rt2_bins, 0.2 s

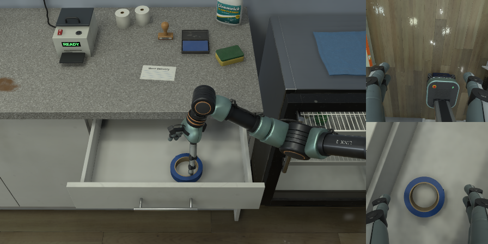R 628 -443 96, 28 13 -95, 40 -92 0, 126, tips 0 -76 146, 12 74 147, -12 74 147. L 657 237 118, 0 0 -100, 0 -100 0, 126, tips 0 75 145, 12 -74 147, -12 -74 147. Camera 602 325 1172, 2 -64 -77, -100 -1 -1

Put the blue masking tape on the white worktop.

0 123 131 116 129 127 135 0 128 128 128 128 128 128 128 128 128 128 128 128 128 128 128 0 128 128 128 128 128 128 128 128 128
